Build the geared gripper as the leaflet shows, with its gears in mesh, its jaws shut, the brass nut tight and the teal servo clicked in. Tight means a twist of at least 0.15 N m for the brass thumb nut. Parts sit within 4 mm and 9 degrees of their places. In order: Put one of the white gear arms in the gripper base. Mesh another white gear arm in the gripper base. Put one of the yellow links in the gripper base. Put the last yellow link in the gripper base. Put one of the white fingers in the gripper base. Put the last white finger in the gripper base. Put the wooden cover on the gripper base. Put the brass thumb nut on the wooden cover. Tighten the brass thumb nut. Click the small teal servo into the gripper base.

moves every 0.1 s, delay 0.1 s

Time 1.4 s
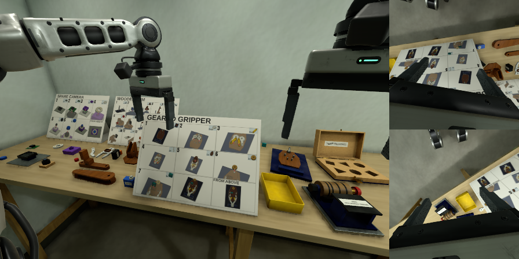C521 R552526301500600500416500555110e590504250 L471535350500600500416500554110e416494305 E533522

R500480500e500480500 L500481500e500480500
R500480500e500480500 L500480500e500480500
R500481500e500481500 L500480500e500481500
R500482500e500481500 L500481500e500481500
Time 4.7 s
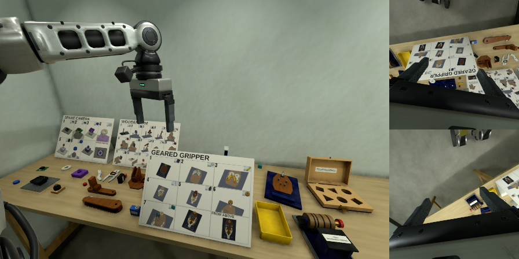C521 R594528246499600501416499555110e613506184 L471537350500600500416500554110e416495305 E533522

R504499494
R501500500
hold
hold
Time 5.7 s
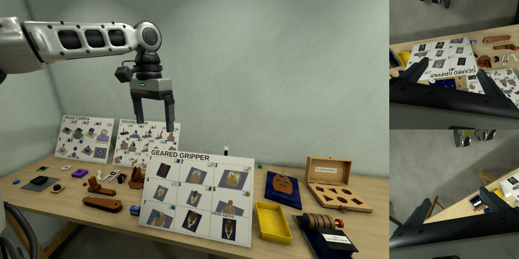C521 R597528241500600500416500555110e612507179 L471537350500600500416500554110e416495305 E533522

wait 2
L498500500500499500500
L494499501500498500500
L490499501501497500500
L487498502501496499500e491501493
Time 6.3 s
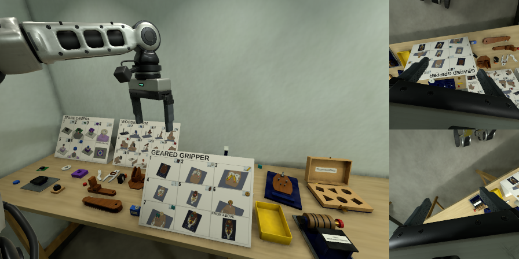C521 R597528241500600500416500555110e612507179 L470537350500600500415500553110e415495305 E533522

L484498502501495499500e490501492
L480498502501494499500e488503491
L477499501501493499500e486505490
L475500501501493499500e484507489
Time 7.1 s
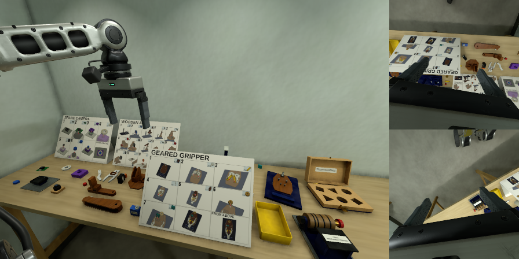C521 R597528241500600500416500555110e612507179 L451537351504600504407502535110e403500297 E533522

L475511498499492496500e483518490
L478513497499493496500e483520491
L482514496498494496500
L486516496497494496500
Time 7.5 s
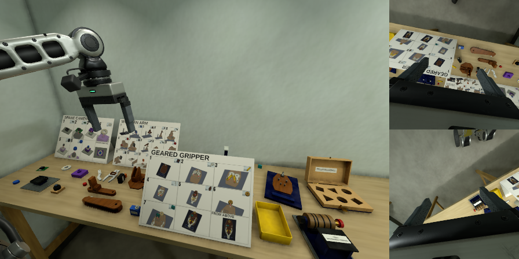C521 R597528241500600500416500555110e612506179 L440541350509599503403508524110e395509292 E533522

L489518497497495497500e490524498
L494519497497497497500e492525501
L499519498497498496500e494525503
L503518498498500497500e496524505
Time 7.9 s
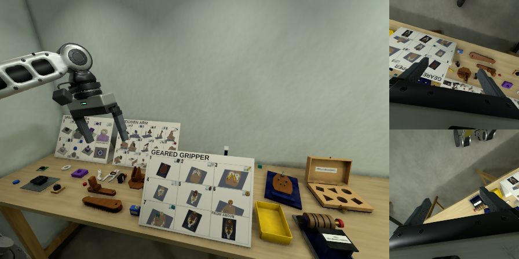C521 R597528241500600500416500555110e612506179 L436548349515599500403515517110e391519291 E533522

L507519499498503498500e499524508
L512521499498506499500e502522511
L515521500498509500500e505521514
L517519500499511501500e506518516
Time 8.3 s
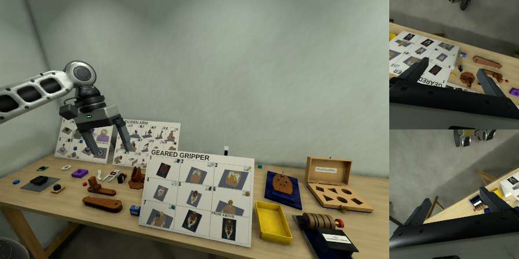C521 R597528241500600500416500555110e612506179 L439557348519598496404520520110e390529295 E533522

L519516500500511502500e509515516
L520512501501511503500e510511516
L519510501501511504500e511508516
L519507501502511504500e511506515
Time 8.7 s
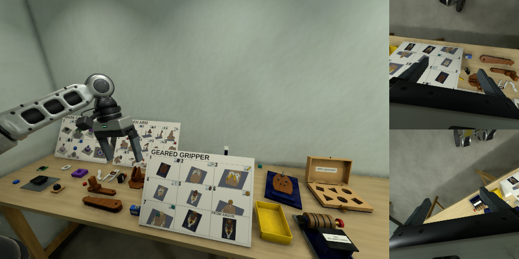C521 R597527241500600500416500555110e612506179 L447564348515599493408517536110e394536302 E533522

Re500499499 L518505500503510504500e510503513
Re499500500 L516503501503509504500e510500512
L514500502503509504500e510498511
L512500501503508504500e509498510
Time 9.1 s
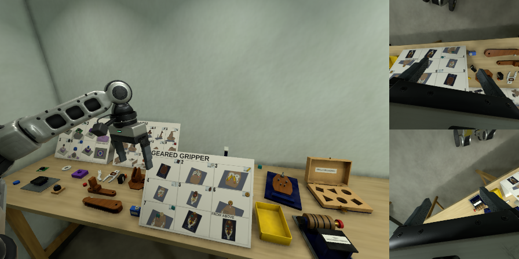C521 R597528241500600500416500555110e612507179 L455567349508600495414510550110e398538308 E533522

Re499499500 L510500500503507503500e508497508
L508499500502506503500e506497506
L507498501502504503500e506497505
L505499501502503502500
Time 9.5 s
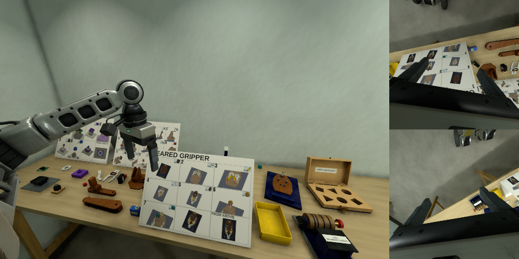C521 R597528241500600500416500555110e612506179 L459567349502600498420503560110e402537312 E533522

L503499501501502501500
hold
hold
L503495513500510500474
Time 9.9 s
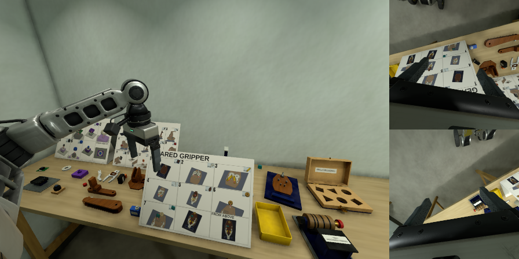C521 R597528241500600500416500555110e612506179 L461567349500600500422500562110e403536313 E533522

L505491528500522500500
R500500501 L508493540501534500500e523495518
L509497547501544500500e528494520
L509499550501548501500e533494521
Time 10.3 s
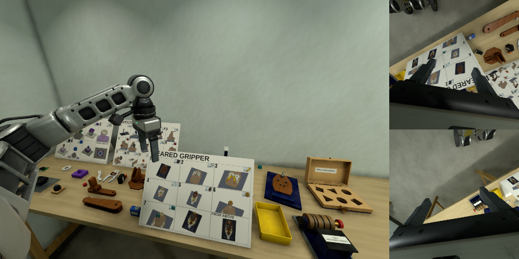C521 R597528241500600500416500555110e612506179 L463564360500600500444500583084e410535318 E533522

L509501551501547501500e536494520
L509501550501538500500
L509500548501529500500
L507500535501518500500
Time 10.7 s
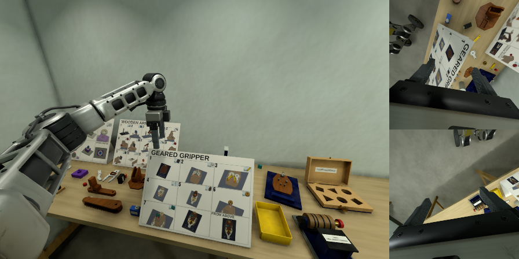C521 R597528241500600500416500555110e612506179 L466564382500600500507500600084e426532327 E533522

L503500515501508501500
hold
hold
L500500501
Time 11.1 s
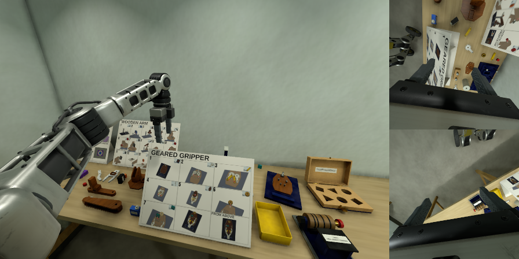C521 R597528241500600500416500555110e612506179 L468564391499600500524500597084e435530331 E533522

E501510
E502534
E504561
E504576
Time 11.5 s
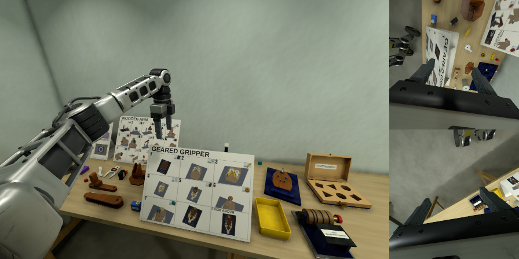C524 R597527241500600500416500555110e612505179 L469563391499600500524500597084e436529331 E533524

E504567
hold
hold
hold
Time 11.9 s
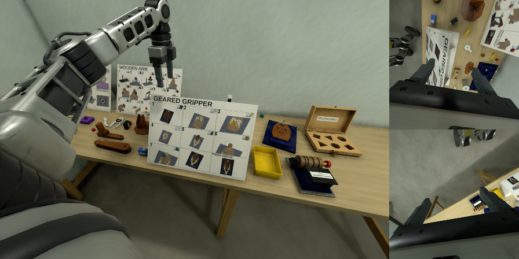C540 R598521242500600500417500556110e611499179 L472556394499600501526500597084e437523334 E534540

hold
hold
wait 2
B500500502
B500500511
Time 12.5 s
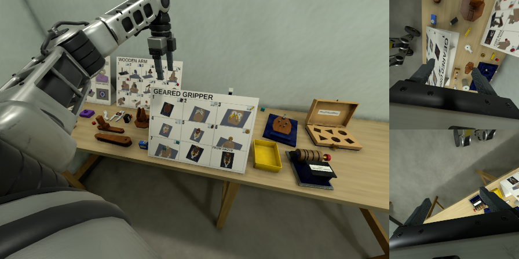C542 R598520242500600500418500557110e611498179 L472556394499600501526500597084e438522335 E534542

B500500525
L498501500 B500500540
R499500501 B500500552
L498500500500499499500 B500500561
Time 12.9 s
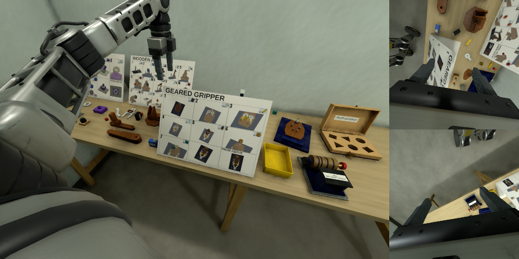C542 R598520242500600500418500557110e610498177 L471556394499600501526500597084e440523336 E534542

R500500501 B500500568
L500500500500500500500 B500500571
L500500500 B500500571
B500500567
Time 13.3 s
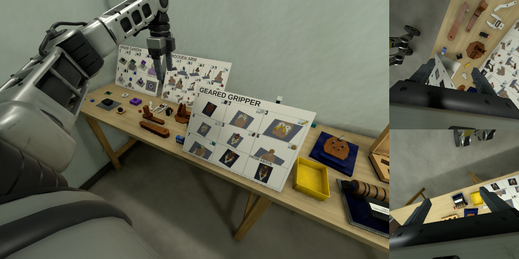C542 R598520242500600500418500557110e610498176 L471556394500600501525499597084e440523336 E534542

B500500560
B500500550
L501500500 B500500538
R500500499 L502500500 B500500524
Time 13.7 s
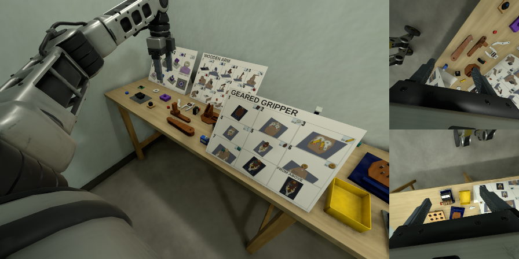C542 R598520242500600500418500557110e610498177 L471556394500600501525499597084e439523335 E534542

B501500510
R501500499 L502500500 B508500501
B521500499
B535500499
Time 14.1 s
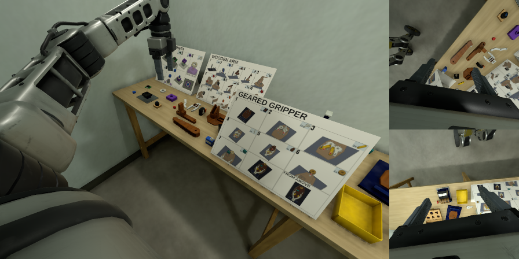C541 R598520242500600500418500557110e611498179 L472556394500600501525499597084e437523334 E534542

B547500500
B555500500
B558500501
B557500500
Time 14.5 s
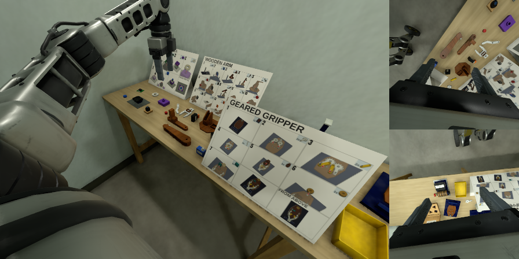C542 R598520242500600500418500557110e609498176 L472556394500600501525499597084e436523332 E534542

B553500500
R499500499 B544500500
B532500500
B517500500
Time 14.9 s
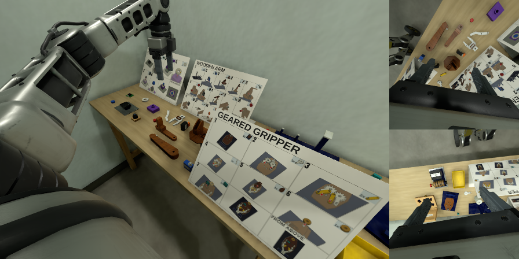C542 R598520242500600499418500557110e609498177 L472556394499600500525500597084e436522333 E534542

B505500499
B499500493
B498500485
L501500500 B500500477
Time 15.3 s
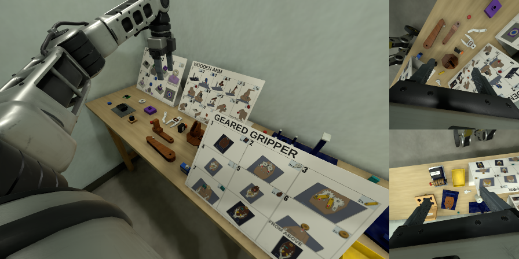C541 R598520242500600500418500557110e611498180 L472556394500600501525499597084e437523335 E534542

R501500500 L502500500 B501500469
B501500460
L501500500500501500500 B500500453
R500500499 B500500447
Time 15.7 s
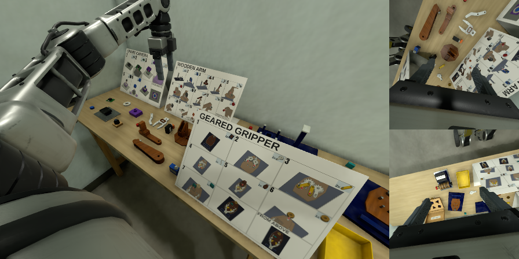C542 R598520241500600500418500557110e612498181 L472556394500600501525500597084e435523333 E534542

B500500441
L501500500 B500500435
R501500499 B500500430
B500500427
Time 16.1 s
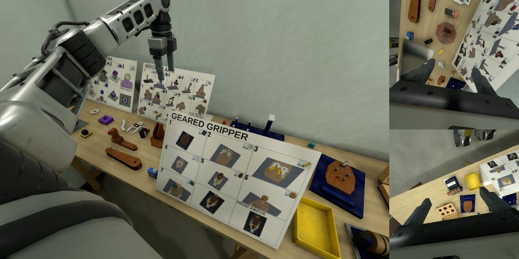C542 R598520241500600500418500557110e612498182 L472556394500600500526500597084e435523333 E534542

B500500424
B500500421
B500500419
B500500418
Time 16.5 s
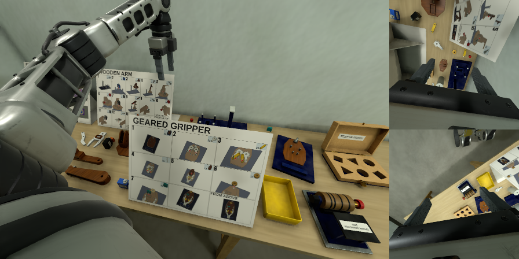C542 R598520241500600500418500557110e612499182 L472556394500600500526500597084e434523333 E534542

B500500419
B500500420
B500500422
B500500424
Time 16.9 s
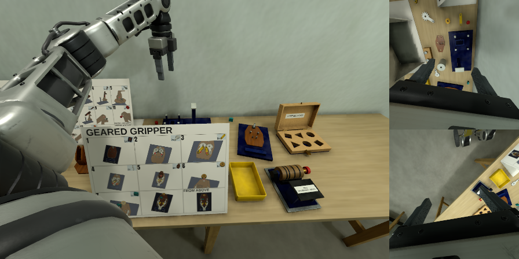C542 R598520241500600500418500557110e612499182 L472556394499600500526500597084e435523333 E534542

B500500428
B500500433
B500500438
B500500443
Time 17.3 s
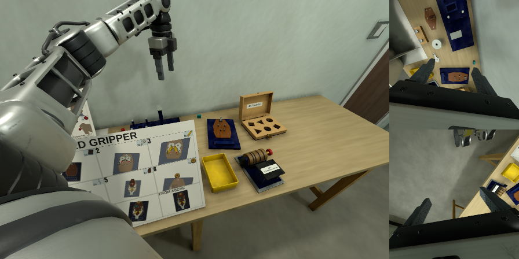C542 R598520241500600500418500557110e612499181 L472556394499600500526500597084e435523333 E534542

B500500449
L499500500 B500500457
R499500501 B500500464
B500500472
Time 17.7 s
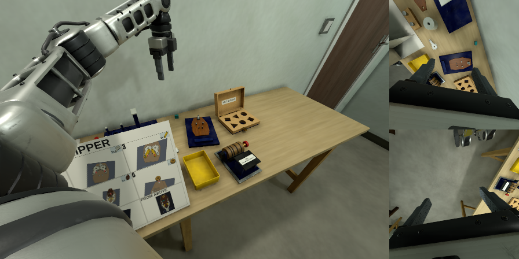C542 R598520241500600500418500557110e611499180 L472556394499600501526500597084e436523334 E534542

L499500500 B500500480
B500500488
R500500501 L498500500
hold
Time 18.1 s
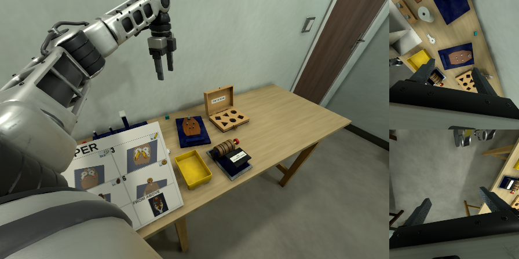C542 R598520241500600500418500557110e611498179 L472556394499600501526500597084e437523335 E534542

hold
L501500500
hold
hold
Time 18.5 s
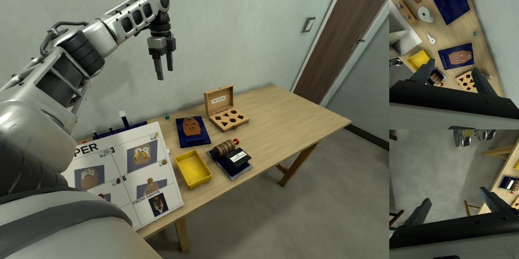C542 R598520242500600500418500557110e611498179 L472556394500600501526500597084e437523335 E534542

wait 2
L498501500
L494504500
L488508499499500499500
L483512499499501498500
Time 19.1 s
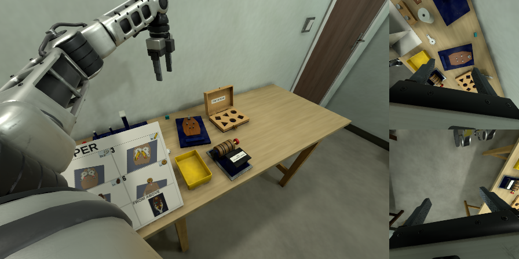C542 R598520242500600500418500557110e611498179 L470557394500600501526500597084e436523334 E534542

L478516498499501498500
L473518496499500498500
L467521494499500498500
L463522491498500498500
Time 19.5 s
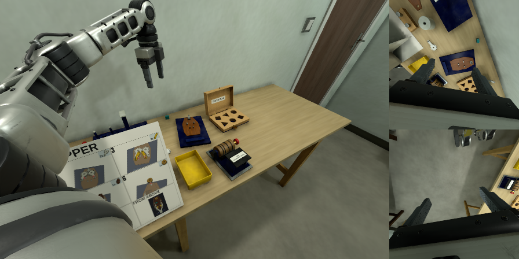C542 R598520242500600500418500557110e611498179 L459564393503600499527500596084e428527332 E534542

L460523488498500497500
L456523484
L453523480499500498500
L452521476499500498500
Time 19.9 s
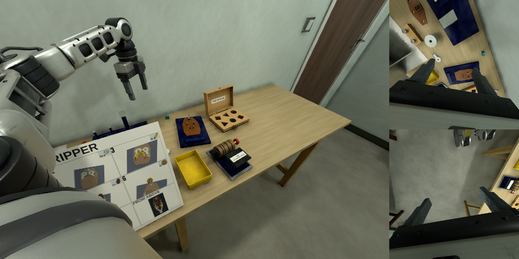C542 R598520242500600500418500557110e611498179 L441575387506600497527501596084e413531324 E534542

L451518473499500498500
L451515469
L452512465500500499500
L454509461
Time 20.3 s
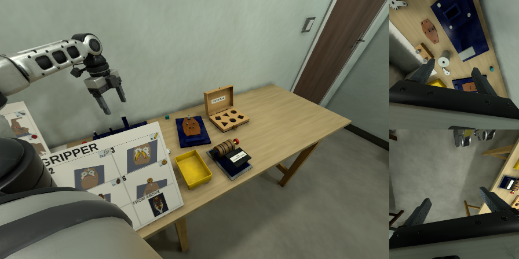C542 R598520242500600500418500557110e611498179 L420582374508600496527501596084e397531309 E534542

L457505459500499500500
L461501459500499501500
L465497459501499501500e485480456
L469495459501499502500e490475457
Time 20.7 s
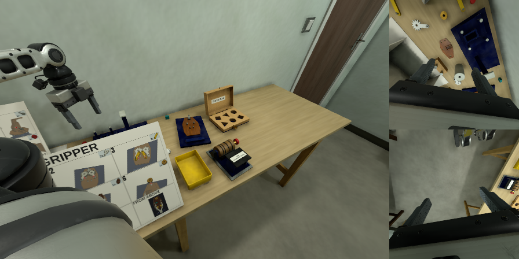C542 R598520242500600500418500557110e611498179 L401584356508600497526501597084e386525289 E534542

L473492460e495475460
L477490463500500502500e499476463
L481489466501500502500e502476465
L485489469501499502500e504477469
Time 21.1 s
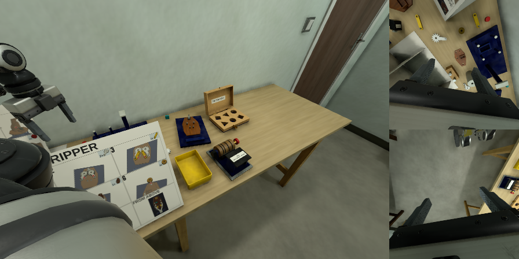C542 R598520242500600500418500557110e611498179 L390580339505600499525500597084e383514271 E534542

L488490472500499502500e506480473
L491490476500500502500e507482477
L493491480500500502500e507484481
L495492484500500502500e506487485
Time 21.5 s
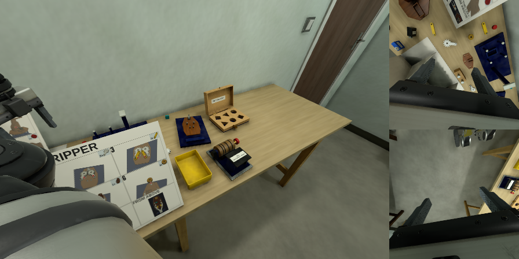C542 R598520242500600500418500557110e611498179 L385575327502600500525500597084e386505258 E534542

L497495488e505490489
L498497493500500501500e503494493
L499499497e502497497
hold
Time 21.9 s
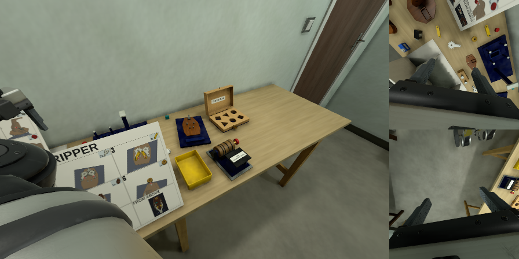C542 R598520242500600500418500557110e611498179 L384574323500600500525500597084e388501253 E534542

L500499500
hold
hold
L500515500
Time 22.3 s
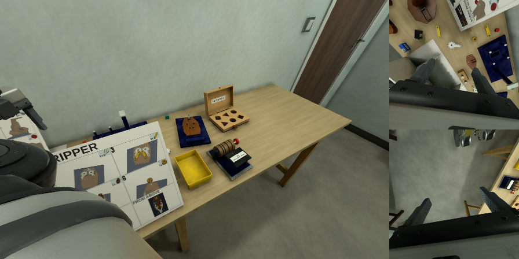C542 R598520242500600500418500557110e611498179 L384573323500600500525500597084e388500253 E534542

L500532500
L499546501
L499554501
L500559500
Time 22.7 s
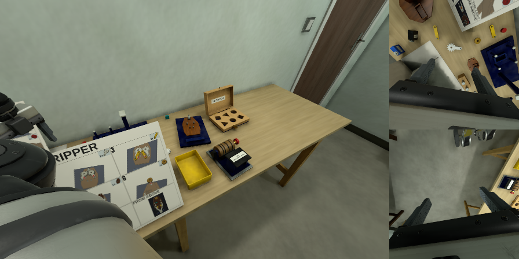C542 R598520242500600500418500557110e611498179 L384589323500600500525500597084e386504256 E534542

L501560500
L500556500501499500500
L500550499
L499540499
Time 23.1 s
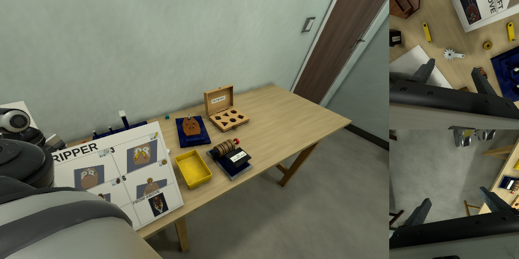C542 R598520242500600500418500557110e611498179 L384614323500600501524499597084e383512266 E534542

L500530500
L500516500
hold
hold
